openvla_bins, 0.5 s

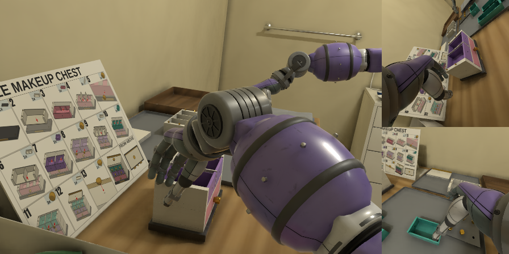R 183 -25 1151, -22 96 -14, -95 -18 25, 96, tips 15 -12 123, 21 106 124, 4 106 125, -13 107 122. L -37 101 625, -45 81 37, 14 47 -87, 36, tips 15 -21 124, 21 -73 125, 4 -72 125, -13 -72 121. Base. Camera 426, 9 -94 -32

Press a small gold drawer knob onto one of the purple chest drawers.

148 129 178 110 127 123 255 128 128 128 128 128 128 128 128 128 128 128 128 128 128 130 134 129 126 96 128 128 128 128 128 128 128 128 128 128 128 128 128 128 128
